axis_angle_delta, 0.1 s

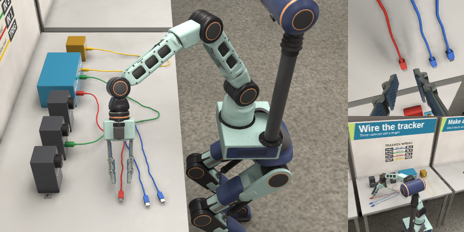R 472 414 933, -2 54 -84, -100 -3 0, 36. Base. Camera 365 1360 1988, -4 -76 -65, -100 4 2

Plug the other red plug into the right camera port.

position: 0.0 0.1 -0.2; rotation: 0.60 -0.31 -0.73 0.2
